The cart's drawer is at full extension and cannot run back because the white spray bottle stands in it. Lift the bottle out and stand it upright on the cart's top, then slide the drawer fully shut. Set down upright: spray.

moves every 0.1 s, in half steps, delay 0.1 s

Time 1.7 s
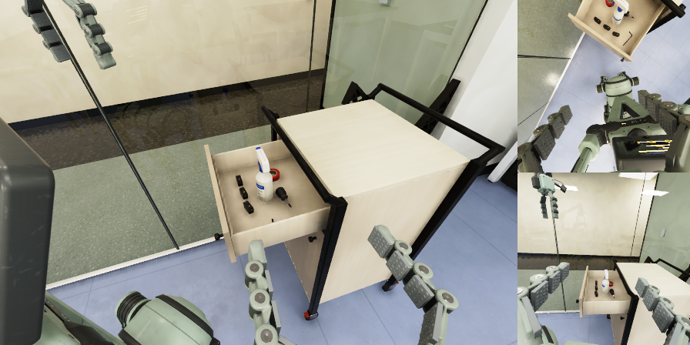C542 R512554289480507598597514519116e526634224 L424528360500600500588500452116e356507329

R502528572497500492460
R504534588497500490500
R504540598497500487460
R504540598497500487460
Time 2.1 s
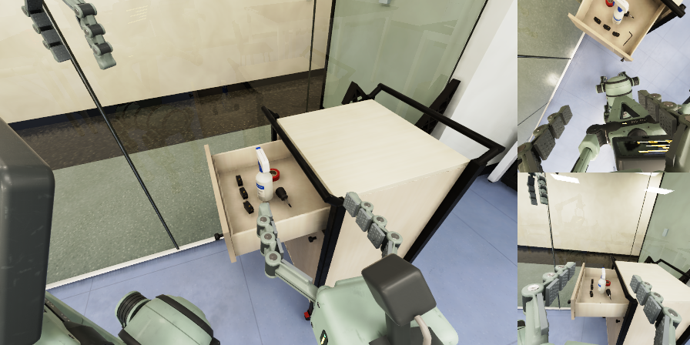C542 R512561307480512597598507519087e525635224 L424528361500600500588500452116e356507329

R504540598497500487467
R503542599499500488500
R499542597499500488500
R498544595497500487500
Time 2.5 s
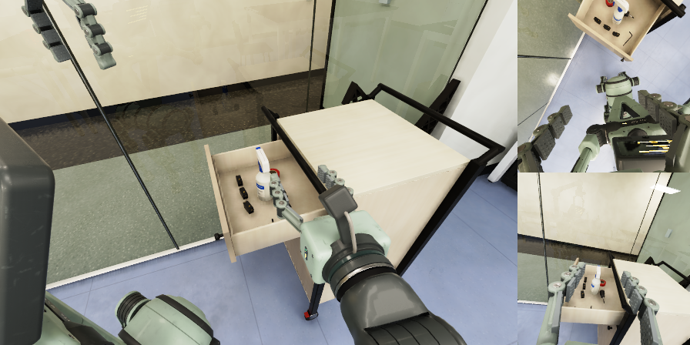C542 R513570329480516597598499520058e527632223 L424528361500600500588500452116e356507329

R498544595497500487500e523444490
R495544592497500490500e527430492
R495538575498502491500
R494530558498502491500
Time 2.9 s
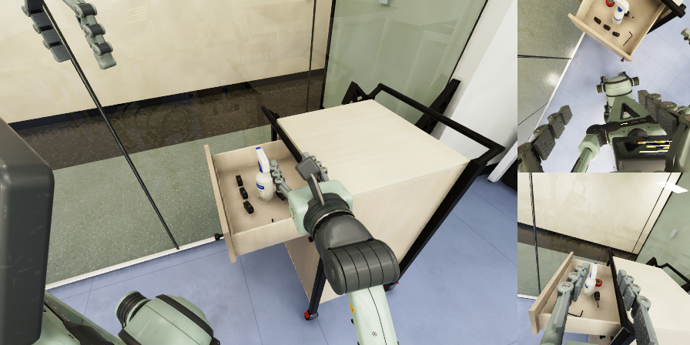C542 R512579349481520596597491521055e533618222 L424528361500600500588500452116e356507329

R493526550500500493500e519422495
R495526546498500494500e517446512
R497524542492500496500e517496545
R496522541489500499500e515536572
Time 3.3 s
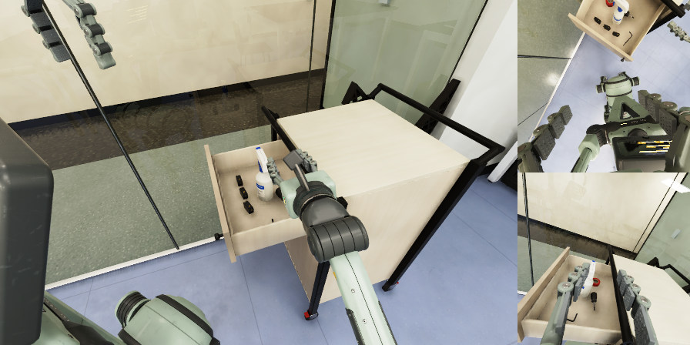C542 R510585359482524595597487521055e537608226 L424528361500600500588500452116e356507329

R493522540486500498500e513548579
R491524540486500498500e507540581
R489532554479500499500
R484546571469500499500
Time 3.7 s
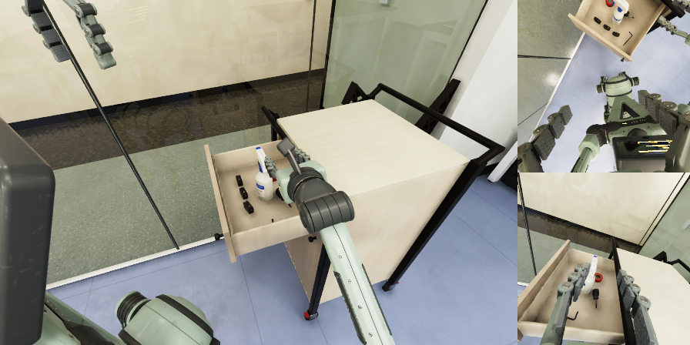C542 R508591369482536592597489523055e539617245 L424528360500600500588500452116e356507329

R477552581464500500500
R474556581464500500500
R473556576463498498500
R473556574463500498500
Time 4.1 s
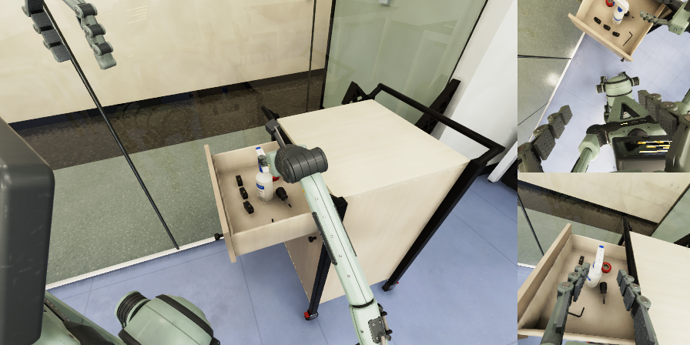C542 R503604387481560578596495527055e537617274 L424528360500600500588500452116e356507329

R474550565469500499500
R476542554474500500500
R487526533484500499500
R496510511
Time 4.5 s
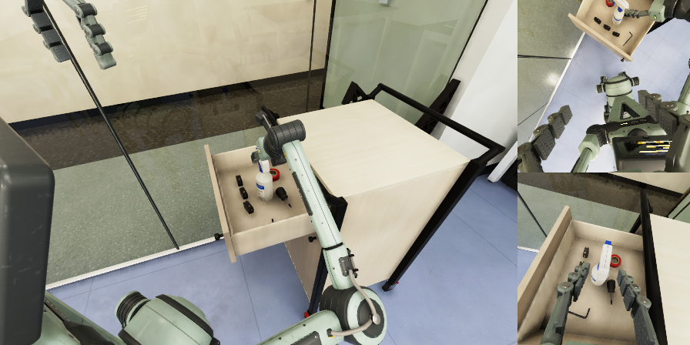C542 R498613399481575564596500528055e531613291 L424528361500600500588500452116e356507329

hold
hold
R497514512
R494528525
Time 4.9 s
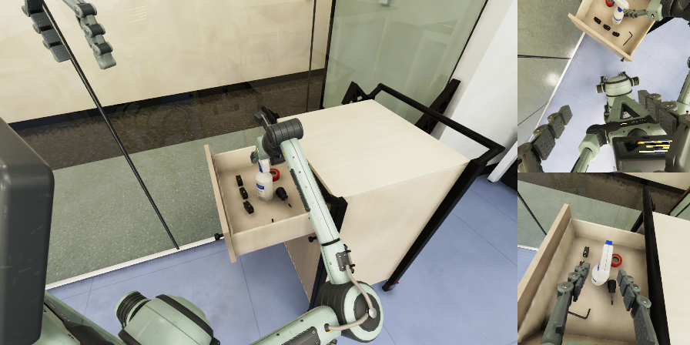C542 R498613399482574564596500528055e531613291 L424528361500600500588500452116e356507329

R491540535
R490544536500502500500
R490540533
R492532526
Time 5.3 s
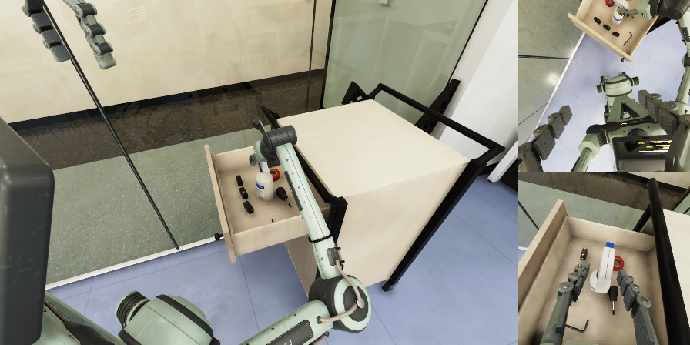C542 R496623407482574564596500527055e528617296 L424528361500600500588500452116e356507329

R497518515
hold
R500498500
hold
hold
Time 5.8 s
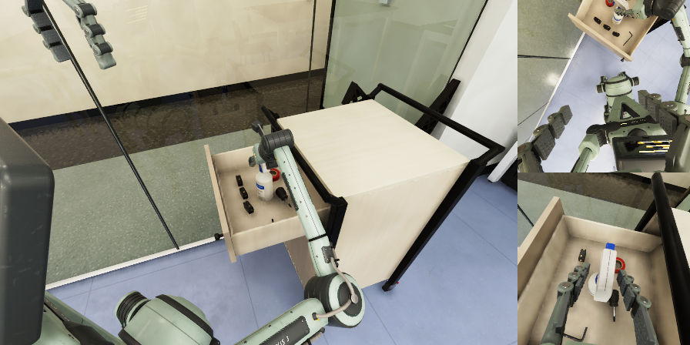C542 R495625409482574565596500527055e527618297 L424528361500600500588500452116e356507329

hold
R500500500500500500460
R500500500500500500460
R500500500500500500460
hold
R500500500500500500460
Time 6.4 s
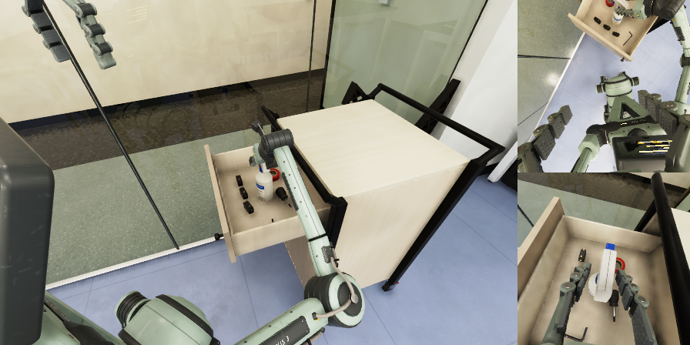C542 R495625409482574565596500527045e527618297 L424528361500600500588500452116e356507329

R500500500500500500468
hold
hold
hold
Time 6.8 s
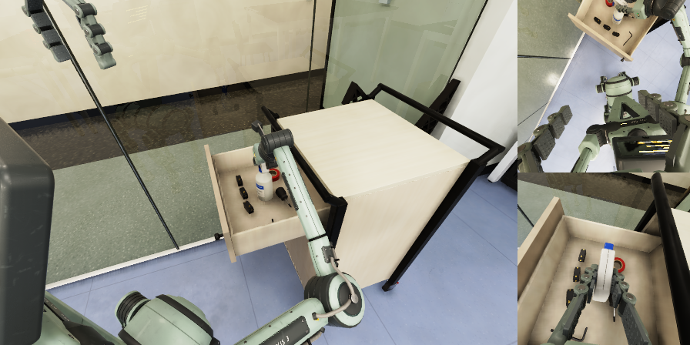C542 R495625409482574565596500527024e527618297 L424528361500600500588500452116e356507329

hold
R500476500 L502520506497492500460e489506516
R500448500 L506544511493484498460e477514535
R500418500 L506566518491474495460e466524554
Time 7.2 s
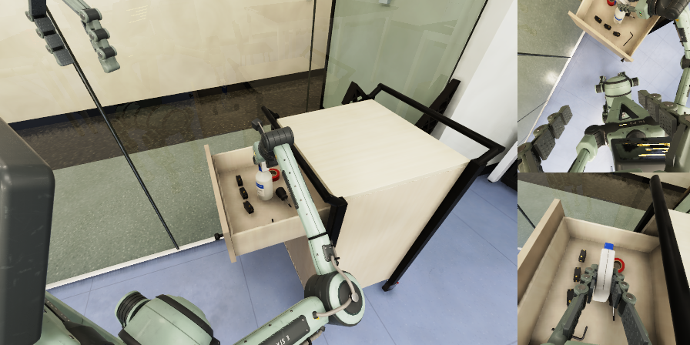C542 R495620409482574564596500527023e527615298 L425533362501600498591498458116e354509333

R500400500 L507580520488468494500e460534569
R500388500500502500500 L510588523487466493460e460542579
R500390500500506500500 L510590523487466493460e463548579
R498390501503510500500 L510590523485466494460e465556580
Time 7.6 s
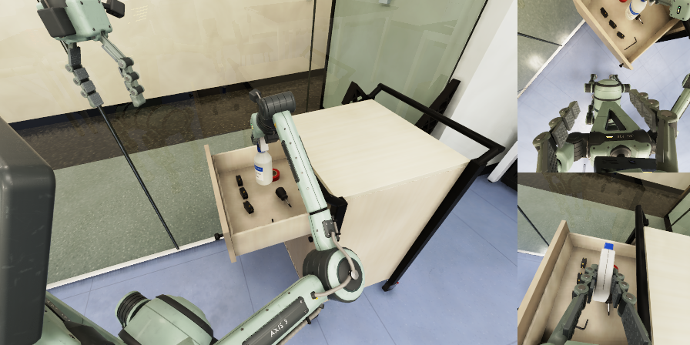C542 R495600409483575564597500526023e526606303 L427549366506599491598492479086e348515344

R500390500503514500500 L511588521485466494460e469558574
R500390500500516500500 L510590523487466493460e469550554
R506392501500516500500 L510590523487466493460
R520396503502518499500 L510590523487464493462e473548541
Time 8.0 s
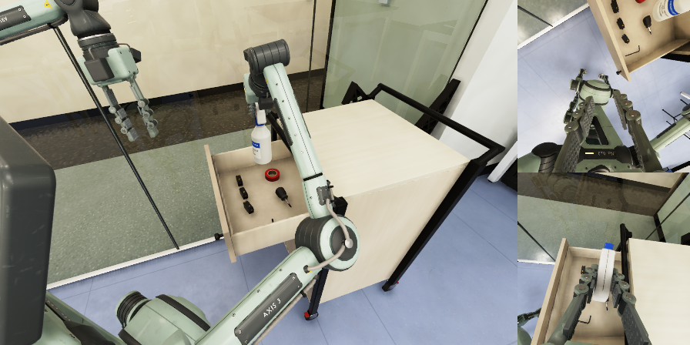C542 R496573409490575565599501514023e522586311 L430572372516597482598486510024e339528361

R542408505502520499500 L511588524487464493500
R571438514503522500500 L511590524485466494500
R593466516503520500500 L511590521486466495500
R607488518502518499500 L513590523488464494500e482530519
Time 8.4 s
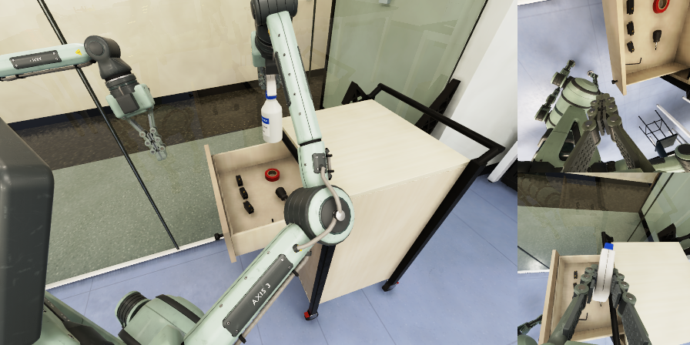C542 R510559412500575566600501499023e518573312 L432592377525594477591485538000e335538369

R609498517502518499500 L511588524487464493500e480540523
R607502518502518499500 L508588524487466493500e480552530
R607504518502516499500 L510590525488466494500e484552528
R607506518502516499500 L511590524488464494500e485556527
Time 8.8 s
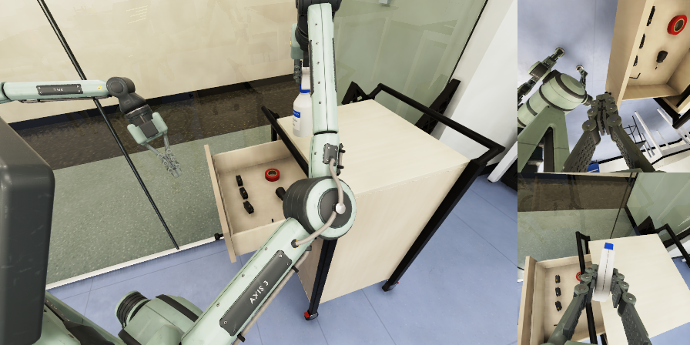C542 R531559415507575566599501488023e518570311 L434610381535591476579486559000e332545373

R605512518502518499500 L510588523487464493500e483556523
R593534516500520497500 L510588525487466493500e485560524
R578556513502522496500 L511590524488466494500e491556522
R553566510502518499500 L511592524488464494500e492556519
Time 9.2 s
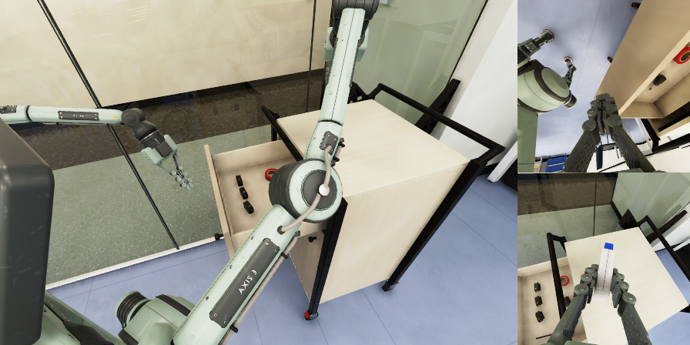C542 R554566419518575564596500473023e513565314 L437632387546586478557490581000e329561380

R524560505500512500500 L511590524488464494500e493556518
R503532500 L510588525488464494500e499550516
R499510498500502500500 L510584525490466493500e498554514
L509570521491472495500
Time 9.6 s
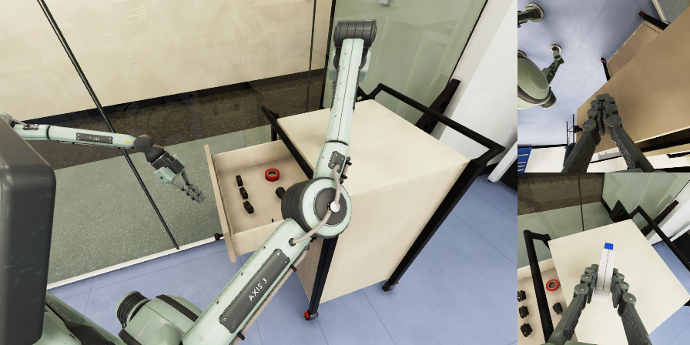C542 R557574420522574563594500467023e517572313 L440652392555582483533497594000e328573384

L505554516494478495500
L503530510498488497500
hold
hold
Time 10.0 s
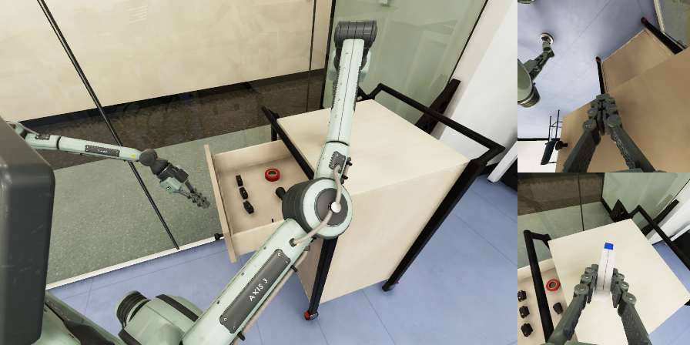C542 R557575420522575563594500467023e517572313 L441660395559580486523500597000e329577385

hold
R500512500
R500526500
R500526500
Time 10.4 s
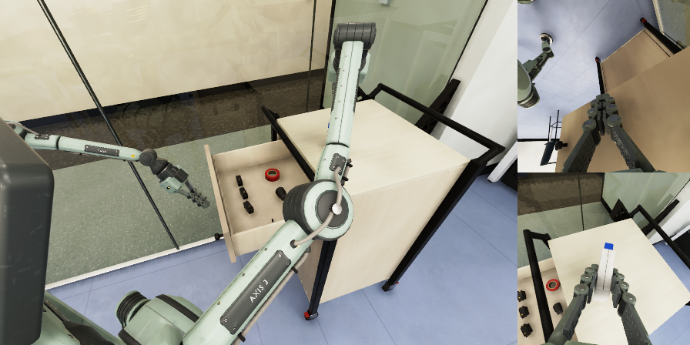C542 R557577420522575563594500467023e518573312 L441660395559580486523500597000e329577385

R502514499
R499504498
hold
hold
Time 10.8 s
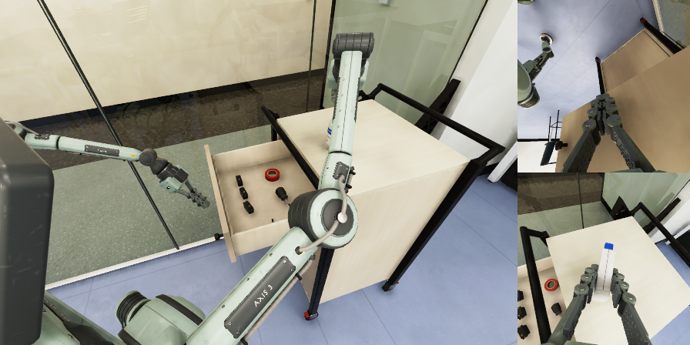C542 R557579420522574563594500467023e520576311 L441659395559580486524500597000e329577385

R500502500500500500535
hold
hold
hold
hold
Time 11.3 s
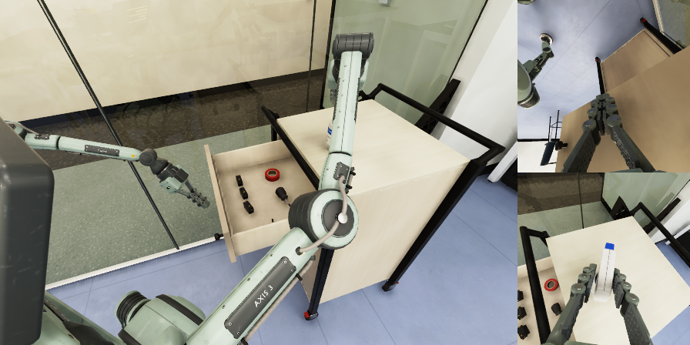C542 R557580420522574563594500467042e520577311 L441660395559580486524500597000e329577385

hold
hold
hold
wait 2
R496486488 L522500506
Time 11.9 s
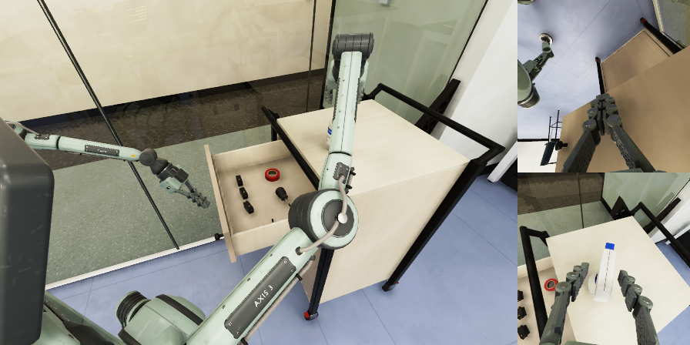C542 R557580420522574563594500467059e520577311 L441659395559580486524500597000e329577385

R490470475 L545498513
R487456460 L565498518499496496500
R482448451 L577500524497492490500
R476450443 L596502530496490485500
